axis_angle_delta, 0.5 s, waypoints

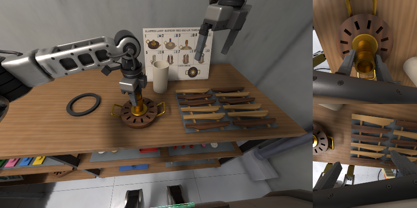R 473 -231 272, 0 0 -100, 33 -94 0, 110. L 437 45 109, 1 1 -100, 94 -33 1, 42. Base. Head -5 48. Camera 119 -7 423, 67 -6 -74, -9 -100 0

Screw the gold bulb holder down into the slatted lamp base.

right position: 0.0 0.0 0.0
left rotation: -0.78 -0.02 0.62 0.2; gripper: 6.3
base: 0.0 0.0 0.0
